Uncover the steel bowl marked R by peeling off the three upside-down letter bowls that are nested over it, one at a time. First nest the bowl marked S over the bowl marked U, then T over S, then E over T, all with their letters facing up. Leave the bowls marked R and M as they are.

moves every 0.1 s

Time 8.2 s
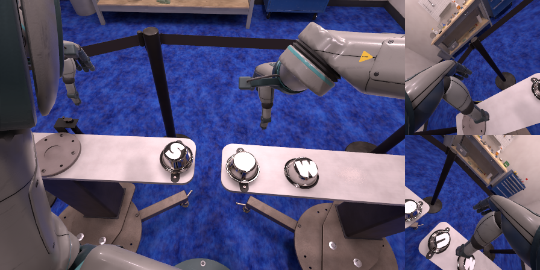C555 R531594338500600500496500600093t515490622i521603619m504605623r487605619l472601598e585517250 L426591354500600500504500400093t515510622i521397619m504395623r487394619l472398598e474508269

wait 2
Ri501500500r500493502l500498501
Ri502500500m501500500r500464501l501481507
Rm502500500r501442485l504457503
Rm502500500r503441464l509441481
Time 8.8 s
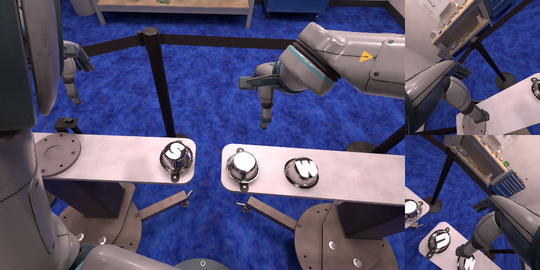C555 R531594338500600500496500600093t515490622i523603619m505605623r487568620l473580605e585517250 L426591354500600500504500400093t515510622i521397619m504395623r487394619l472398598e474508269

Ri501500500r504464463l509454467
Rr502486474
Rl503494489
Rr501499495l501499498
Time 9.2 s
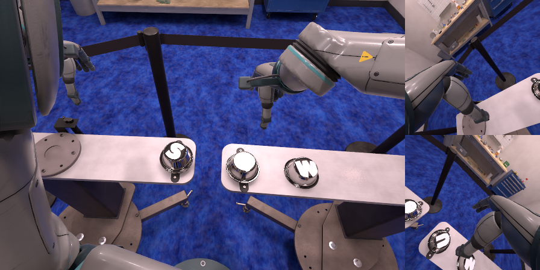C555 R531594338500600500496500600093t515490622i524603619m506605623r491532581l481533574e585517250 L426591354500600500504500400093t515510622i521397619m504395623r487394619l472398598e474508269

R499501500l501499498
R498502501r500499497
R495505501l501500498
R492507502500499500500
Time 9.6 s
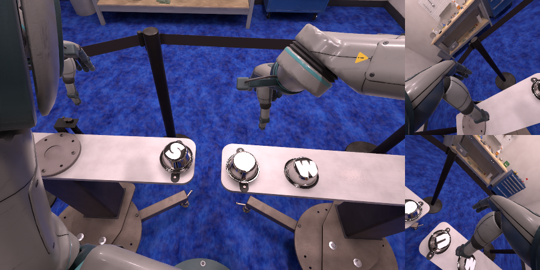C555 R530595339500600500496500600093t515490622i524603619m506605623r491531579l481532572e584517251 L426591354500600500504500400093t515510622i521397619m504395623r487394619l472398598e474508269

R489510502l501500499
R486512503500498500500
R483516503
R480518503500498500500
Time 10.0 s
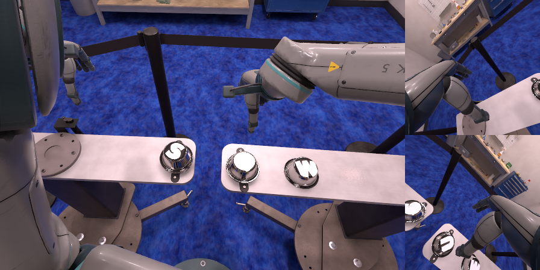C555 R524600340500600500494500600093t515490622i524603619m506605623r491531578l482532571e580518256 L426591354500600500504500400093t515510622i521397619m504395623r487394619l472398598e474508269

R477520503500498500500
R476523503500498500500
R475525504500498500500
R473525505501497500500
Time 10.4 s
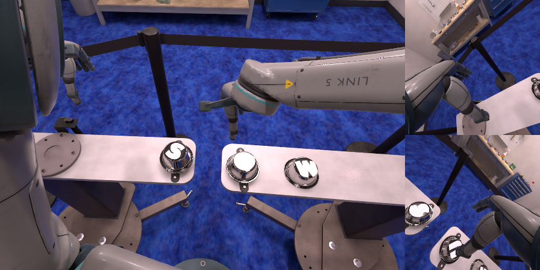C555 R514610341501600500491500600093t515490622i524603619m506605623r491531578l482532571e572520264 L427591354500600500504500400093t515510622i521397619m504395623r487394619l472398598e474508269

R472526505501497501500
R472527505500497501500
R472528504500497500500
R472529504501497500500
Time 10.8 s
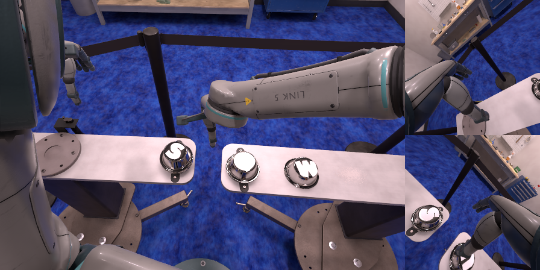C555 R501622343500600500486500599093t515490622i524603619m506605623r491531578l482532571e562525274 L426591354500600500504500400093t515510622i521397619m504395623r487394619l472398598e474508269

R472528504501498500500e472515517
R472527505500498500500e473516516
R473526505500497500500
R475525504500497501500
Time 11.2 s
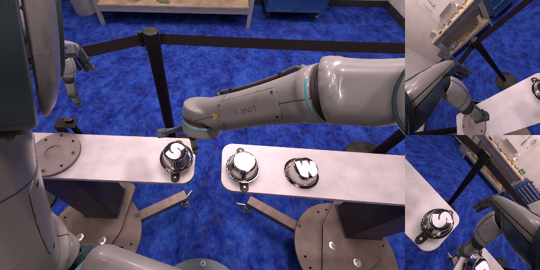C555 R489634345501600500482501598093t515490622i524603619m506605623r491531578l482532571e551533281 L427591354500600500504500400093t515510622i521397619m504395623r487394619l472398598e474508269

R476523504501498501500e485522514
R478519503501498500500e493525514
R480517503500498500500e498527514
R483516504500498500500e499526512
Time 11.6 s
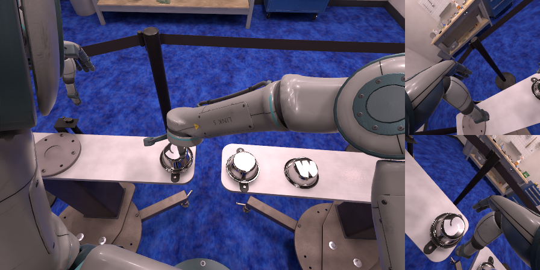C555 R480643347500600499479501598093t515490622i524603619m506605623r491531578l482532571e546543287 L427591354500600500504500400093t515510622i521397619m504395623r487394619l472398598e474508269

R486513503e499522509
R489511502501499501500e497516506
R491508501e499512504
R494505500e501511504
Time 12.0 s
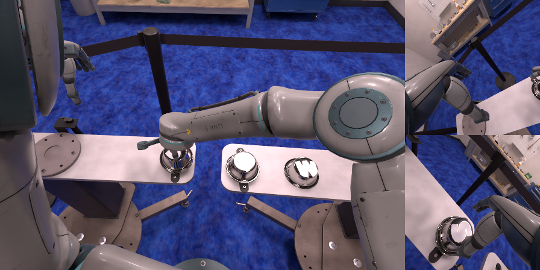C555 R474648348500600500477500597093t515490622i524603619m506605623r491531578l482532571e545551290 L426591354500600500504500400093t515510622i521397619m504395623r487394619l472398598e474508269

Re503506502
R500501501
hold
hold
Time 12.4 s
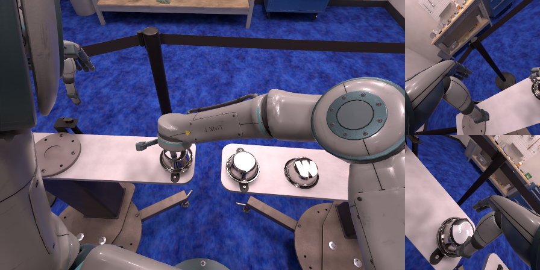C555 R474648348500600500477500597093t515490622i524603619m506605623r491531578l482532571e546553291 L426591354500600500504500400093t515510622i521397619m504395623r487394619l472398598e474508269

hold
R500501500
R501504500
R502507499
R503510498e504509503
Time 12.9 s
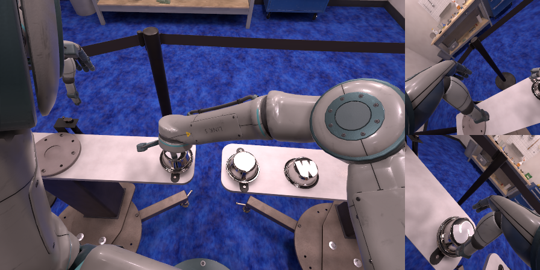C555 R474650348500600500477500597093t515490622i524603619m506605623r491531578l482532571e546553291 L426591354500600500504500400093t515510622i521397619m504395623r487394619l472398598e474508269

R504513498e508516505
R504515499e506515504
R503516500
R501515500
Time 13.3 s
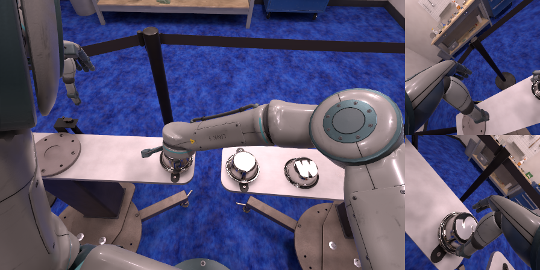C555 R475656347500600500477500597093t515490622i524603619m506605623r491531578l482532571e548559293 L426591354500600500504500400093t515510622i521397619m504395623r487394619l472398598e474508269

R500513500
R500512500
R500508500
R500505500
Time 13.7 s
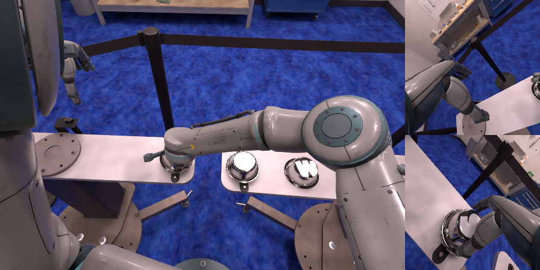C555 R476661347500600500477500597093t515490622i524603619m506605623r491531578l482532571e547562293 L426591354500600500504500400093t515510622i521397619m504395623r487394619l472398598e474508269

R500503500
hold
hold
hold
Rt500505500i500496501m500495500
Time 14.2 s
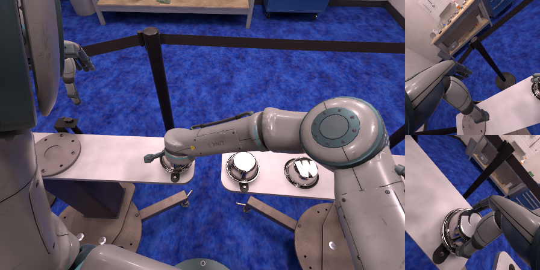C555 R476662347500600500477500597093t515490622i524603619m506605623r491531578l482532571e547563293 L426591354500600500504500400093t515510622i521397619m504395623r487394619l472398598e474508269

hold
Rt500505500i500497501m500495500
Rt500505500i500498501m500495500
Rt500499500i500487503m500495500
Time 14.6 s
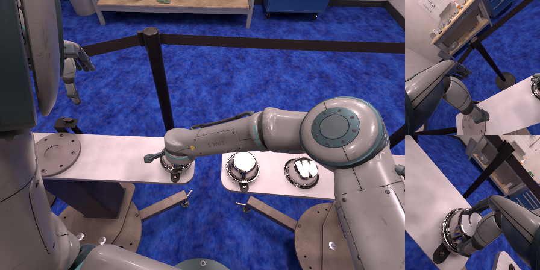C555 R476662347500600500477500597087t515496622i524598621m506598623r491531578l482532571e547563293 L426591354500600500504500400093t515510622i521397619m504395623r487394619l472398598e474508269

Ri500499500m500495500
Rm500495500
Rm500495500
Rm500495500
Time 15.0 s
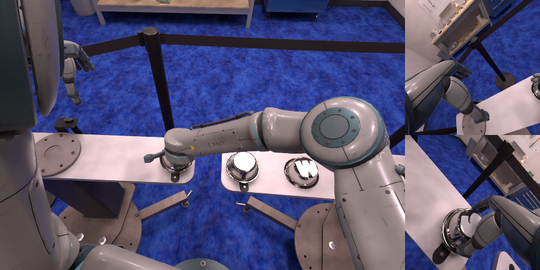C555 R476662347500600500477500597087t515494622i524598621m506593623r491531578l482532571e547563293 L426591354500600500504500400093t515510622i521397619m504395623r487394619l472398598e474508269

Rt500505501i500486503m500498500r500500499
Rt500512502i499482503m500495500r500499496l501500497
Rt500520502i499482502m500491500l502499496
Rt501522501i499486501r500499496
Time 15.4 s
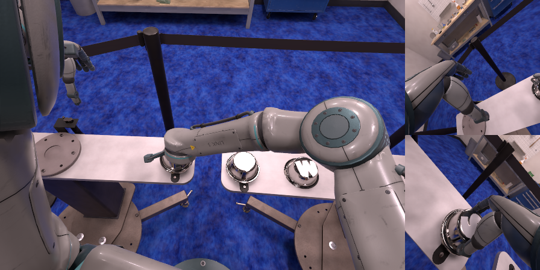C555 R476662347500600500477500597081t514494622i524590623m506590623r491530575l482532567e547563293 L426591354500600500504500400093t515510622i521397619m504395623r487394619l472398598e474508269

Rr500499496l502500496
Rr500499496l501499496
Rr500499496l501499496
Rr500499496l501499496
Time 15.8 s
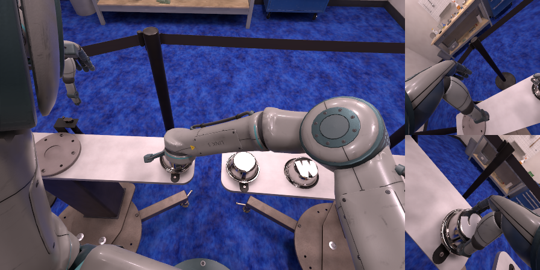C555 R476662347500600500477500597080t515495622i524590623m506590623r492529571l483530562e547563293 L426591354500600500504500400093t515510622i521397619m504395623r487394619l472398598e474508269

R500500500t501520501r500499496l501500496
R500499500r500499496
R500497500t502521501r500499496l500500498
R500495500
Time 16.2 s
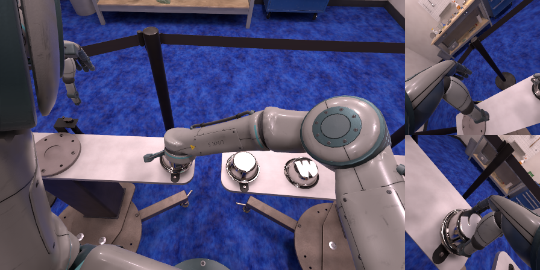C555 R476661347500600500477500597080t515495622i524590623m506590623r492528567l483530558e547562293 L426591354500600500504500400093t515510622i521397619m504395623r487394619l472398598e474508269

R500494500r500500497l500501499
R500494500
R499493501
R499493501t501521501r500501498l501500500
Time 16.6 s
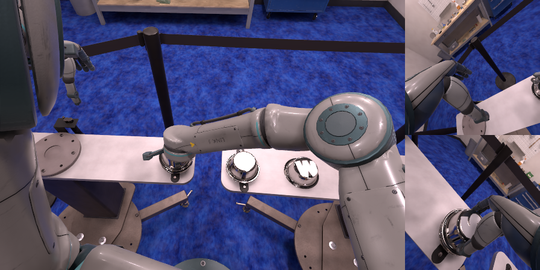C555 R475658347500600500477500597081t515494622i524590623m506590623r492528565l483531557e547561293 L426591354500600500504500400093t515510622i521397619m504395623r487394619l472398598e474508269

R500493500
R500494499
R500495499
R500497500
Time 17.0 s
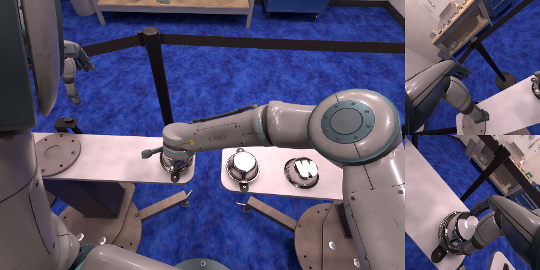C555 R475656347499600500477499597065t516504623i524583623m506586623r492529565l483531557e548559293 L426591354500600500504500400093t515510622i521397619m504395623r487394619l472398598e474508269

Rt501519500i499488500m500492499r500500498
R501501500t500512499i500490499m500493499
Rt500501499i500496499m500498499l500500502
Rt499497499i500501500m500501500r499501501l500500504
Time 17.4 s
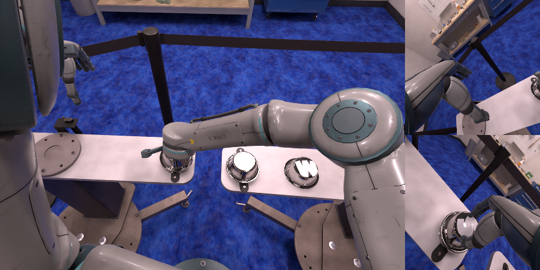C555 R475655347500600500477500597051t516511623i523573623m506581622r492529564l483531557e548558293 L426591354500600500504500400093t515510622i521397619m504395623r487394619l472398598e474508269

Rr499501503l500500505
Rt499496500i500505500m500504501r500500503l501500505
R500501500t500491501i501514500m500512502r500500504l500500506
R500500500t500484500i501523497m500519501r500500506l500501506
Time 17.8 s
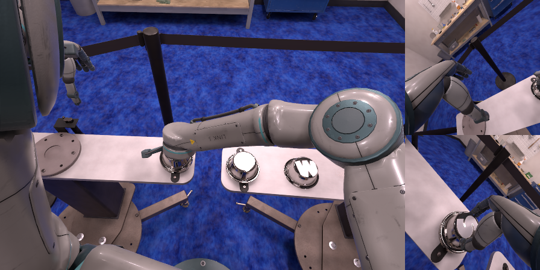C555 R475655347500600500477500597069t515503623i524585623m506590624r492529571l483531563e548558293 L426591354500600500504500400093t515510622i521397619m504395623r487394619l472398598e474508269

R500499500t500484499i500522496m500519499r500500506
R500498500i500515496m500512499r500501503
R500498499r500501503l500501502
Ri500502499m500501500l500501502
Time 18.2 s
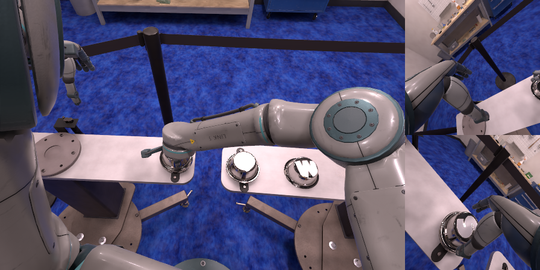C555 R475655347500600500477500597093t515490622i524604619m506605623r492530576l482532567e548558292 L426591354500600500504500400093t515510622i521397619m504395623r487394619l472398598e474508269

R500499500r499501502l500501502
Rl500500504
Rl500500503
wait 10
R500502500
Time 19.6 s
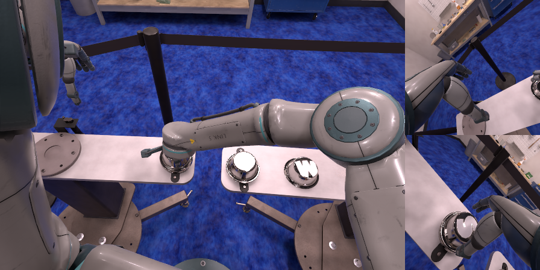C555 R475654347500600500477500597093t515490622i524603619m506605623r491531578l482532570e548558292 L426591354500600500504500400093t515510622i521397619m504395623r487394619l472398598e474508269

R500504500
R500507500
R500510500t500502500m500499500
R500511500t500508501i500497501m500497500r500500498l501500500
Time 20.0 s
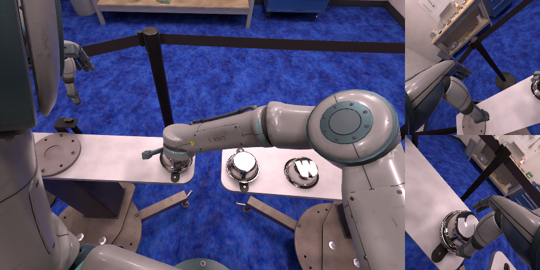C555 R476657347500600500477500597093t515491622i524603619m506605623r491531578l482532570e547560293 L426591354500600500504500400093t515510622i521397619m504395623r487394619l472398598e474508269

R499510500t500503500m500496500r500500499l500500501
R499508500t500505501l500500501
R500505500t500499500
hold
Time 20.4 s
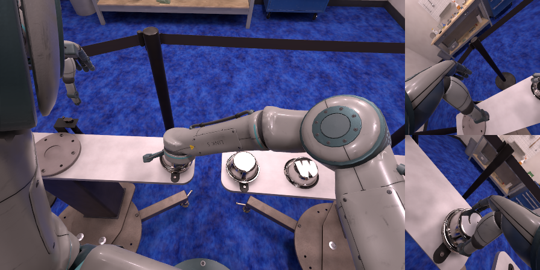C555 R475661347500600500477500597090t515496623i524601620m506601623r491531578l482532570e546562293 L427591354500600500504500400093t515510622i521397619m504395623r487394619l472398598e474508269

R500501500
hold
hold
Rt500505500i500498501m500494500
